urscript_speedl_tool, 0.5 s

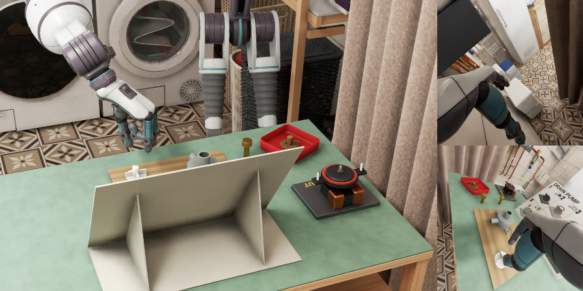R -171 938 1488, 0 100 0, 91 0 -42, 16, tips 22 33 153, 23 84 155, 9 55 93. L 945 836 1779, 0 100 0, -12 0 99, 119, tips 21 13 152, 30 -130 154, 6 -130 154. Camera 1035, 1 53 85, 100 -2 0

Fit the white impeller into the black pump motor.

speedl(in_tool([-0.016, -0.004, 0.001, -0.01, 0.00, -0.02]), a=5) # right
rq_move(222) # right
set_thumb([0.000, 0.000, 0.000]) # right
set_index([0.000, 0.000, 0.000]) # right
set_middle([0.000, 0.000, 0.000]) # right
speedl(in_tool([0.000, 0.000, 0.000, 0.00, 0.00, 0.00]), a=5) # left
rq_move(0) # left
set_thumb([0.000, 0.000, 0.000]) # left
set_index([0.000, 0.000, 0.000]) # left
set_middle([0.000, 0.000, 0.000]) # left
